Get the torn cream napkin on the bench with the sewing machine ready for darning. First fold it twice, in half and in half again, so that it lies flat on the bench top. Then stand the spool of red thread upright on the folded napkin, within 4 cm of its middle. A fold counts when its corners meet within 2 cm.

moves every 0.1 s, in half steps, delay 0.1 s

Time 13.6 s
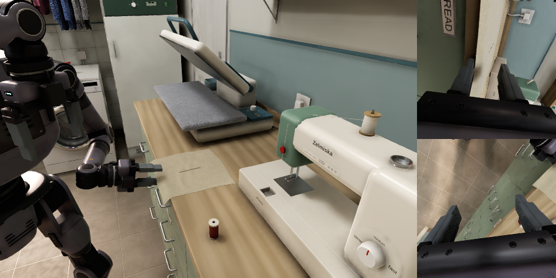C528 R430561358500600500541500591094e396518296 L462624424592522533521403507042e396614477

L499494499
hold
hold
L500500500500500500460
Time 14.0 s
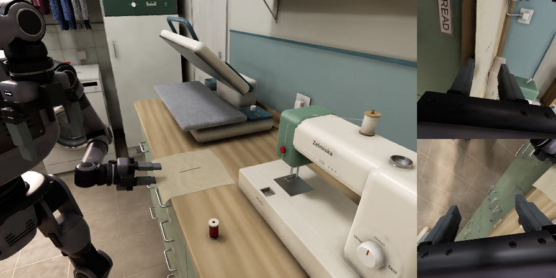C528 R430561358500600500541500591094e396518296 L462623424592522533521403507042e395614476

L500500500500500500460
L500500500500500500460
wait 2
L500500500500500500473
hold
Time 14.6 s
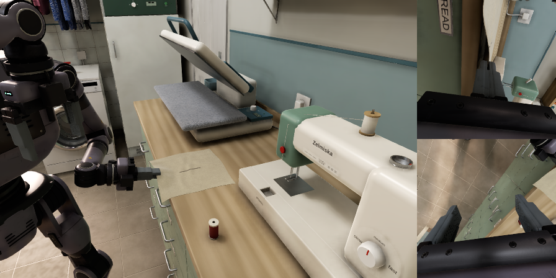C528 R430561358500600500541500591094e396518296 L462623424592522533521403507002e395614476

hold
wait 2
Le513496502
Le534492506
Le549488508
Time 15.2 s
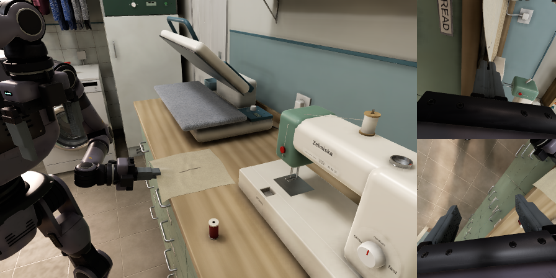C528 R430561358500600500541500591094e396517296 L462622424592522533521402507002e396614477

Le554484506
L506494503500498503500e547484505
L518482507496498510500e525490506
L532472513493500518500
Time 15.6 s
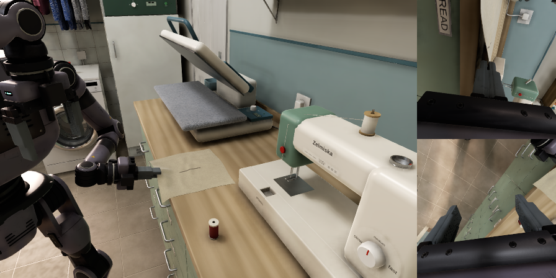C528 R430561358500600500541500591094e396517296 L463622424591524534522403507002e406611478

L541472516490500527500
L545476517486498534500
L539484514481498547500
L528492512480500554500
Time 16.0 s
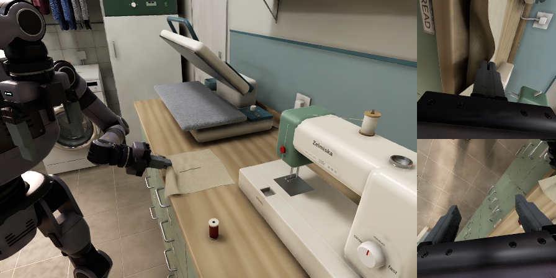C528 R430561358500600500541500591094e396518296 L472616428583546531544411516002e411608480

L517496506478500555500
L510498499478500552500e544486488
L504500499481500544500e571446523
L501500501486500537500e568434540
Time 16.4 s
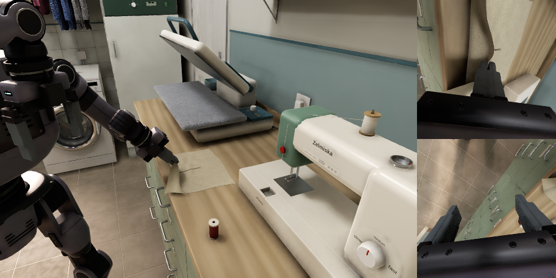C528 R430561358500600500541500591094e396517296 L475615428559578521574438527002e418606477

L501502504487498535500e546448527
L501502501484498541500e532464513
L503500500481500549500e531468506
L503500500478500555500e531468503
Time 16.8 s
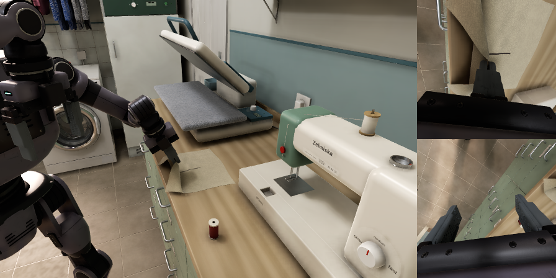C528 R430561358500600500541500591094e396517296 L476615429533593513588464532002e430595483

L504498501477500556500e530468502
L504498501475500555500e528468500
L504500501475500555500e530468499
L504500501477500556500e533466493
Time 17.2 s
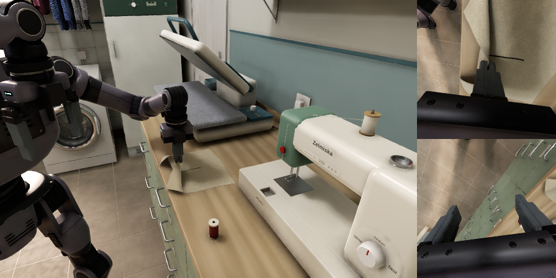C528 R430561358500600500541500591094e396517296 L477615430492600497594508534002e436588483

L508498503478500555500e535460490
L523498509486500537500e533458490
L544496516e530456493
L558498522504498490500e523458500
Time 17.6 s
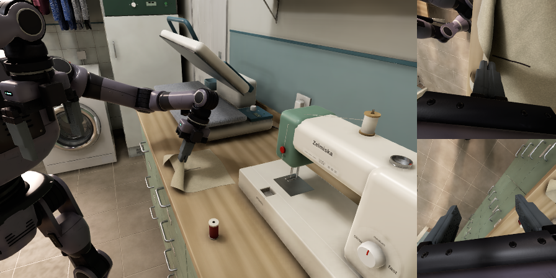C528 R430561358500600500541500591094e396517296 L481615431460591485585542531002e444580481

L565504526510498476500e515460507
L563510527509500477500e514468500
L561512525e517486480
L558522522
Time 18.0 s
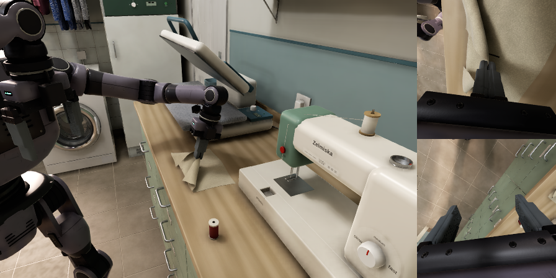C528 R429561358500600500541500591094e396517296 L494615436472595489589530533002e448571481

L552532519
L541534516501500499500
L530532513
L518522507
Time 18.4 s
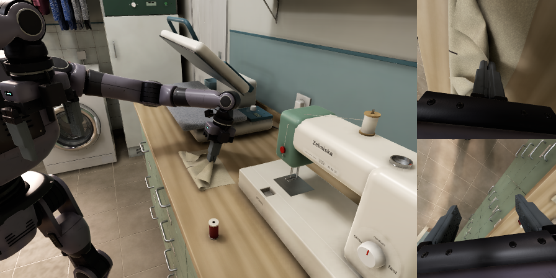C528 R430561358500600500541500591094e396518296 L505622440472595489589530533002e452571473

L507510501
hold
hold
hold
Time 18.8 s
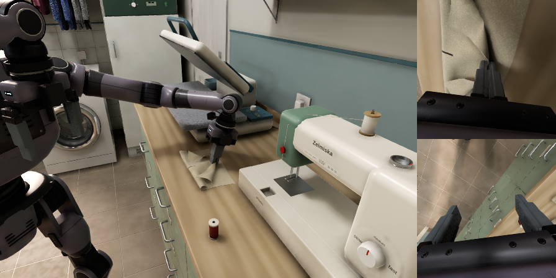C528 R430561358500600500541500591094e396518296 L506624441472596490590529533002e453571470

hold
L504502501
L510502502500500500514
hold
L503500500
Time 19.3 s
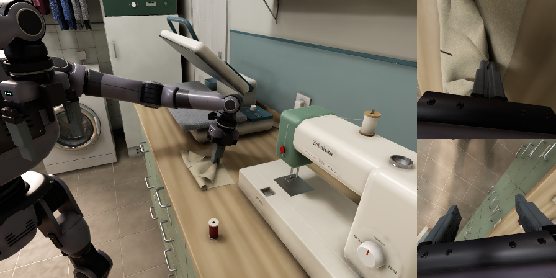C528 R430561358500600500541500591094e396518296 L508624441472596490590530533002e454571469

hold
hold
hold
L500498500
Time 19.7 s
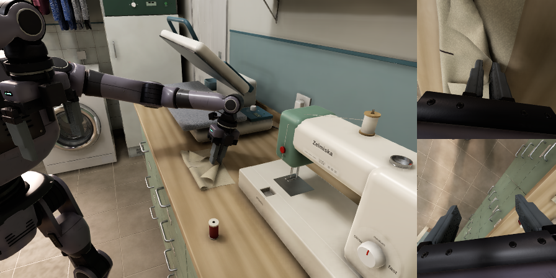C528 R430561358500600500541500591094e396518296 L508624441472596490590529533016e454571469

L504488501
L507476501
L508470503
L508468503
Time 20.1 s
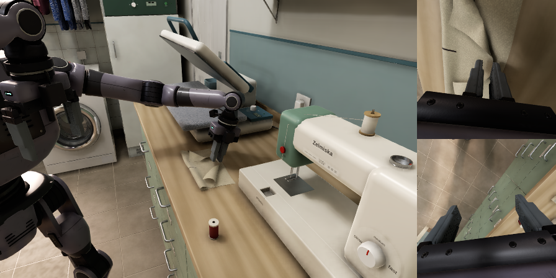C528 R430561358500600500541500591094e396518296 L509621441472596490590529533016e454570468

L506480503
L503492500
hold
hold
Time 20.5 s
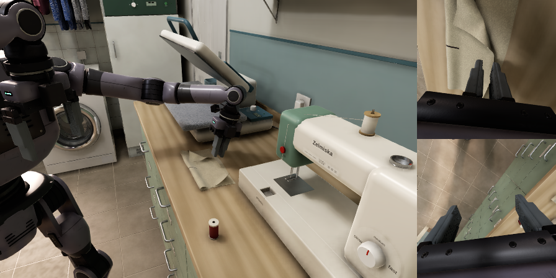C528 R430561358500600500541500591094e396518296 L510617442472596490590529533016e455567468

hold
L480500500504500496484
L458498500509500489500
L439494504511500483500
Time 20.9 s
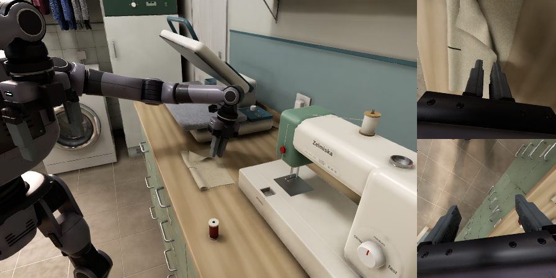C528 R430561358500600500541500591094e396518296 L507617441475596492590526534016e454568470

L429494502511500480500
L424494499513500482500
L425498501511500483500
L436516504510500485500
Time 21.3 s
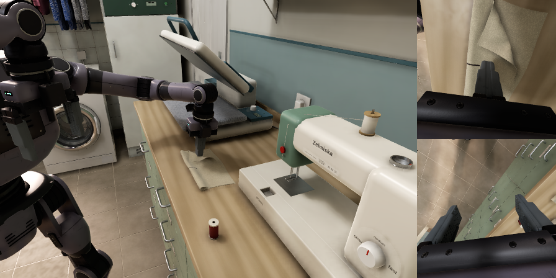C528 R430561358500600500541500591094e396518296 L492616442490599501593509535000e444570487

L450536507509500486500e469488539
L474544508
L496540510501500499500
L511526520501500501500
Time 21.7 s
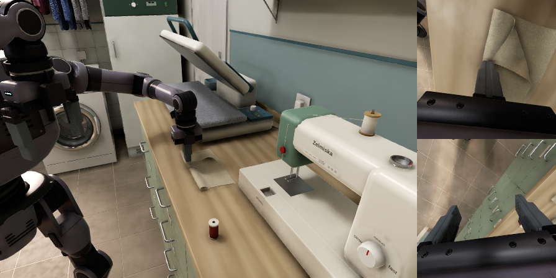C528 R429561358500600500541500591094e396518296 L483623444498600506593500536000e438569495

L520508528504500501500
L524500536
L525498537504502501500
L524498538
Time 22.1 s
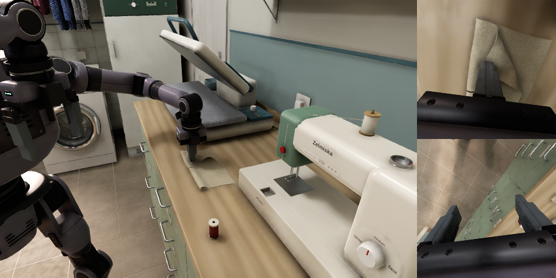C528 R430561358500600500541500591094e396518296 L488625451497600509594500535000e437568496

L524500536504500501500
L525500537
L525500537504500501500
L524498538504500501500
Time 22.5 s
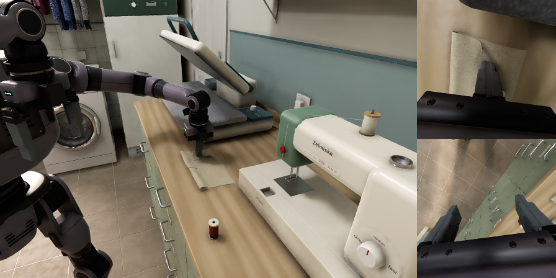C528 R430561358500600500541500591094e396518296 L493625458496599511594500535000e438568496

L524498536504500501500
L522500534504500501500
L520502528
L513506518503500500500
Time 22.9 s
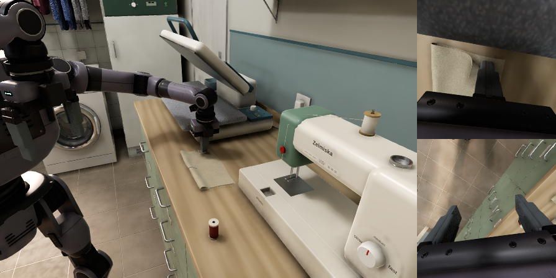C528 R430561358500600500541500591094e396518296 L498625465494599514594501535000e439568495

L504510507
L500508500
L500500500
L500480500
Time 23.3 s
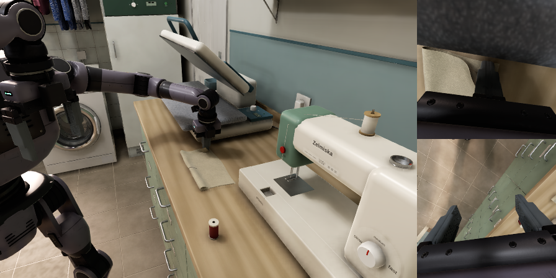C528 R430561358500600500541500591094e396518296 L499627467494599514594500535000e439568494

L500460500
L500452500
L500456497499496499500
L499470487499482496500
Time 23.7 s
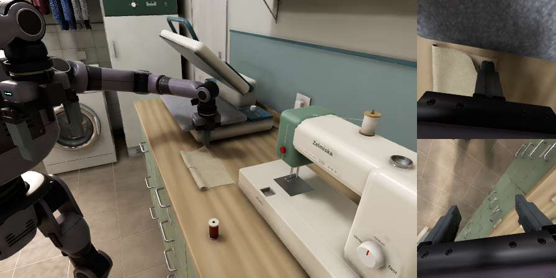C528 R430561358500600500541500591094e396518296 L499617467495599514593500536000e439565495

L499486479500464494540
L497492469499450493540
L497492463497442491540
L496494465497438491540
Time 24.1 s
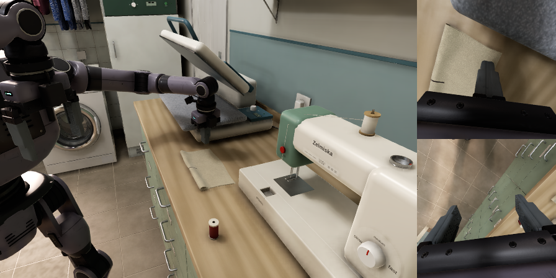C528 R430561358500600500541500591094e396518296 L499615462496599512579496561000e440566494

L497496463496438493540
L496498462496438493540
L497502463496438493540e506506492
L497506463496438493517
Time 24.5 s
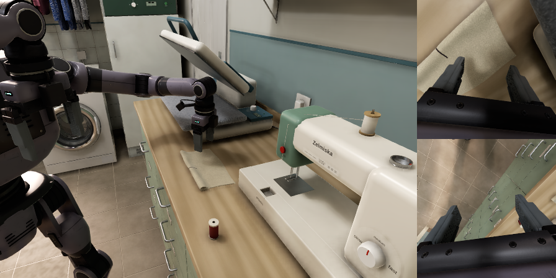C528 R430561358500600500541500591094e396518296 L498614453497600507538494592083e441569492

L496508462496436496500
L497510463496436496500
L497512466496438496500
L496516467494440497500
